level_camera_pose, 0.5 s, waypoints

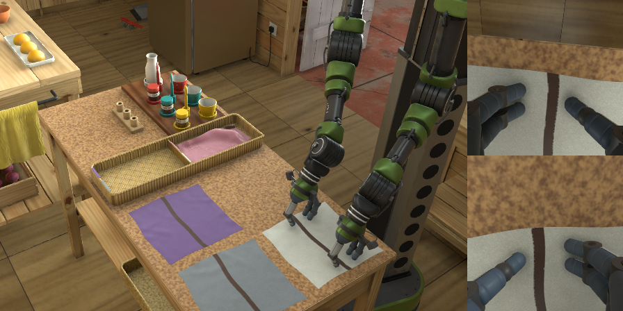R 242 1165 1199, 1 100 1, 82 -2 58, 41, tips 0 -30 145, 12 29 147, -12 28 147. L 352 1165 1044, 1 100 1, -82 2 -57, 42, tips 0 30 146, 12 -29 147, -12 -29 147. Base. Camera 1183, 2 61 79, 100 -3 0
R560791550501600501582498558041t500500500i500500500m500500500 L588791511501600501418502443042t500500500i500500500m500500500 B500500500

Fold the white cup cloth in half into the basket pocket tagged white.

R561793550501600501582498558042 L588793511502600501418502443042
